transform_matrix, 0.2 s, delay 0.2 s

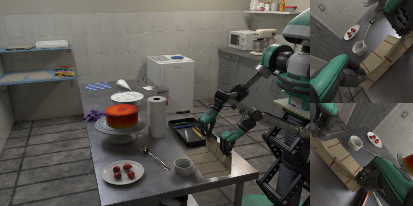R 555 -31 942, 0 0 -100, 96 27 0, 0, tips 15 41 124, 22 51 126, 3 47 125, -12 47 122, -28 49 109. L 552 155 943, 0 0 -100, -97 25 0, 0, tips 13 -41 125, 22 -50 125, 4 -51 125, -12 -47 122, -28 -49 109. Base. Camera 1200 1125 1594, -28 -90 -34, -95 30 -1
right matrix: -0.268 0.964 0.002 0.555 0.964 0.268 0.003 -0.031 0.002 0.003 -1.000 0.942; gripper: 0.000; thumb: 0.015 0.041 0.124; index: 0.022 0.051 0.126; middle: 0.003 0.047 0.125; ring: -0.012 0.047 0.122; little: -0.028 0.049 0.109
left matrix: -0.247 -0.969 0.002 0.552 -0.969 0.247 -0.003 0.155 0.002 -0.003 -1.000 0.943; gripper: 0.000; thumb: 0.013 -0.041 0.125; index: 0.022 -0.050 0.125; middle: 0.004 -0.051 0.125; ring: -0.012 -0.047 0.122; little: -0.028 -0.049 0.109
base: 0.000 0.000 0.000

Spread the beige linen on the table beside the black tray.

right matrix: -0.268 0.963 0.000 0.519 0.963 0.268 0.003 -0.032 0.003 0.000 -1.000 0.904; thumb: 0.019 0.076 0.106; index: 0.019 0.030 0.116; middle: 0.005 0.038 0.121; ring: -0.012 0.048 0.122
left matrix: -0.248 -0.969 -0.001 0.515 -0.969 0.248 -0.003 0.154 0.003 0.000 -1.000 0.905; thumb: 0.019 -0.076 0.107; index: 0.018 -0.029 0.115; middle: 0.005 -0.041 0.120; ring: -0.012 -0.048 0.122; little: -0.028 -0.050 0.109
